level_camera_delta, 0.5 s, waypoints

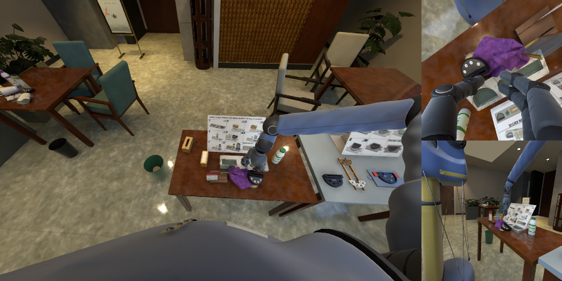R 254 822 405, -3 100 3, -78 -4 62, 30, tips 0 -27 176, 15 26 178, -15 25 178. Base. Camera 1741, 0 80 60, 100 0 0

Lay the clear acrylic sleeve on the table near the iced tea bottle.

R454473507500423500500t500500500i500500500m500500500 B500500500
